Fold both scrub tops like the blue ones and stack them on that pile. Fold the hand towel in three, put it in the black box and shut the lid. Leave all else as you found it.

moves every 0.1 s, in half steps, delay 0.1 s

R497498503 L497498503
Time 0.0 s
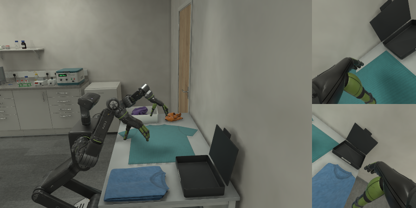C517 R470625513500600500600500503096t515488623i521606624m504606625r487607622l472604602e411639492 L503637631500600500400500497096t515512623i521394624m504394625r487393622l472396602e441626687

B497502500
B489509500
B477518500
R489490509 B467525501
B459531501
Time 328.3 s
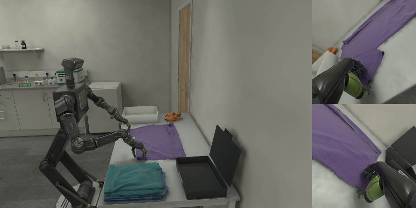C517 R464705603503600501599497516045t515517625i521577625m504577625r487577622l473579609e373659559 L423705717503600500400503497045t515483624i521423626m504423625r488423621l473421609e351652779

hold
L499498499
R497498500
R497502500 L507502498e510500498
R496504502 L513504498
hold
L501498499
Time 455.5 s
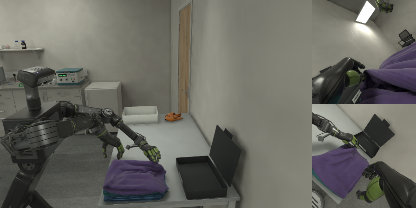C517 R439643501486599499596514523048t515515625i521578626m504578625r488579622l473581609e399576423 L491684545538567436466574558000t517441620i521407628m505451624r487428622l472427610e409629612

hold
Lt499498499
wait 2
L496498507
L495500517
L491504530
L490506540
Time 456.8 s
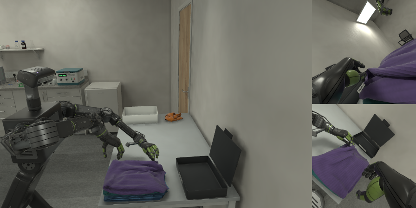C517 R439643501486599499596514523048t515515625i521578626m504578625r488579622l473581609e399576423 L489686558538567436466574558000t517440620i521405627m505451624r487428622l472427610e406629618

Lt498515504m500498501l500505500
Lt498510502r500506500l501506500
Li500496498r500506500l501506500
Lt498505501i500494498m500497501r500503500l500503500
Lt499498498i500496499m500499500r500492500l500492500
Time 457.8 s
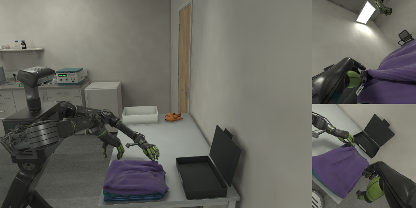C517 R439643501486599499596514523048t515515625i521578626m504578625r488579622l473581609e399576423 L489686554538567436466574558000t519431611i520416629m504457621r487429622l473427610e404634618

Li500504500m501500500e487530496
Le486530495
Le487532493
Lm500502499e487530490
Le488530489
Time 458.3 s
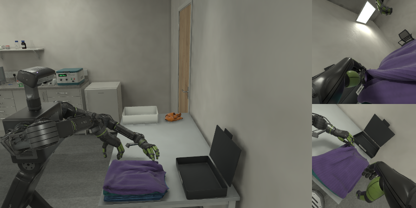C517 R439643501486599499596514523048t515515625i521578626m504578625r488579622l473581609e399576423 L489686554538567436466574558000t519431612i521418629m505459620r487429622l473427610e400642618

Li499503500e488528486
Lm500501500e490528485
Le490528482
Le491528480
Le491526478
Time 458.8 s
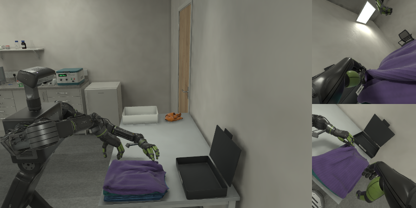C517 R439643501486599499596514523048t515515625i521578626m504578625r488579622l473581609e399576423 L489686554538567436466574558000t520431612i521418629m505459621r487429622l473427610e396650615

Le492526473
Le492526473
Le494524472
Le496522469
Le496520466
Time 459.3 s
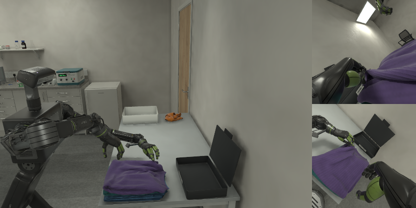C517 R439643501486599499596514523048t515515625i521578626m504578625r488579622l473581609e399576423 L489686554538567436466574558000t520431612i521418629m505459621r487429622l473427610e393657609

Li499502500e498520465
L497492509501498501500t499500500i500503500m499498501r500499500e495514482
L494482521506494505500t496523509i500500499m499482505r500495500l500496500e488506510
L494470541512488508500t496541512i500502497m500470506r500492500l500493500
L493462557516484512500t497545511i500503496m499466503r500492500l500492499
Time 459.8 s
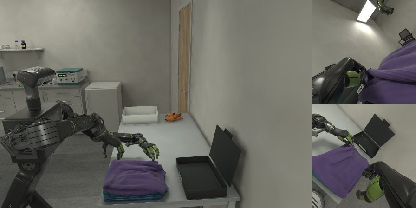C517 R439643501486599499596514523048t515515625i521578626m504578625r488579622l473581609e399576423 L489684556538569438464573558000t519435614i521420629m505456622r487428622l473426610e391661605

L493458562519480515500t498537505i500500496
L495454561519480515500t499521501m499488499
L497456550519480515500m500495500l500499500
L497462535520478516500
L496466518519478518500
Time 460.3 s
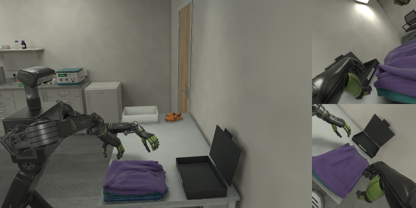C517 R439643501486599499596514523048t515515625i521578626m504578625r488579622l473581609e399576423 L488675572537582457445557561048t515484624i521421625m504422625r487420622l472418609e386654623

L497468506516480518500
L499470499515480519500
L501472496513478521500
L503474494513478521500e531488479
L505474489513478521500e535530437
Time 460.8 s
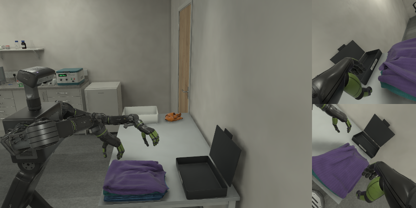C517 R439643501486599499596514523048t515515625i521578626m504578625r488579622l473581609e399576423 L488668575528593477425536556050t515485624i521421625m504421625r487420622l472418609e389644629

L508478488515478522500e541554398
L508486488515478522500e544546384
L507490490512480519500e538524401
L504494490510484515500e529508426
L501498493507492510500e519500454
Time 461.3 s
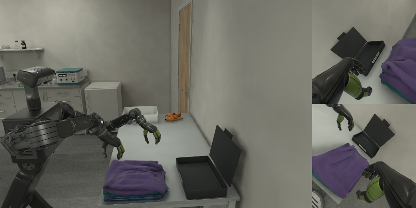C517 R439643501486599499596514523048t515515625i521578626m504578625r488579622l473581609e399576423 L490663574512599493410514542050t515486624i521421625m504421625r487420622l472418609e399652607

hold
hold
L497498500500500500500
Lt500498500i500501500m500501500r500502500l500502500
L496496496501504499500t500494500i500505500m500505500r500505500l500506500
